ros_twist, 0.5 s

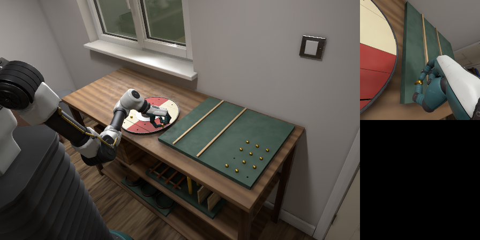R 407 -461 65, -17 -13 -98, 39 -92 5, 3, tips 18 34 106, 19 58 108, 7 45 65, -10 42 58, -21 41 53. Base. Camera -532 -626 814, 79 7 -60, 0 -99 -11

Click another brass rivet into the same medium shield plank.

twist: {linear: {x: 0.147, y: 0.168, z: -0.028}, angular: {x: -0.01, y: 0.01, z: 0.31}}
gripper: {position: 0.000}
thumb: {thumb_x: 0.000, thumb_y: 0.000, thumb_z: 0.000}
index: {index_x: 0.000, index_y: 0.000, index_z: 0.000}
middle: {middle_x: 0.000, middle_y: -0.001, middle_z: 0.002}
ring: {ring_x: 0.000, ring_y: 0.000, ring_z: 0.000}
little: {little_x: 0.000, little_y: 0.000, little_z: 0.000}
cmd_vel: {linear: {x: 0.000, y: 0.000}, angular: {z: 0.000}}
